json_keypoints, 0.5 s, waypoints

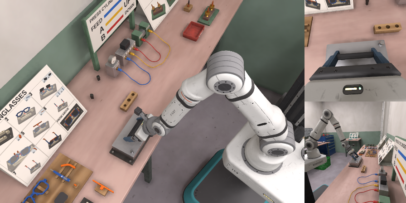R 328 -477 70, 17 -63 -76, -97 -25 0, 100. Base. Camera 692 -7 1177, -40 -38 -83, -69 73 0
{"arm": {"points": [307.8, -400.5, 160.3, 385.7, -461.7, 69.8, 269.5, -491.6, 69.5]}, "base": [0.0, 0.0, 0.000]}

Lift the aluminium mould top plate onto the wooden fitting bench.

{"arm": {"points": [309.4, -401.0, 209.6, 381.2, -463.6, 119.1, 277.6, -490.5, 118.8]}, "base": [-0.2, 0.0, 0.000]}
